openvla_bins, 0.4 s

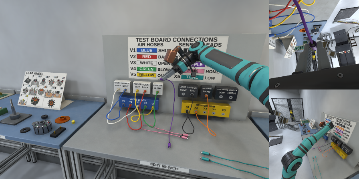R 163 -66 884, -78 60 18, 3 33 -94, 13. Base. Camera 563, -1 -95 -33

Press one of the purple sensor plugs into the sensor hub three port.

130 115 137 128 134 134 0 128 128 128
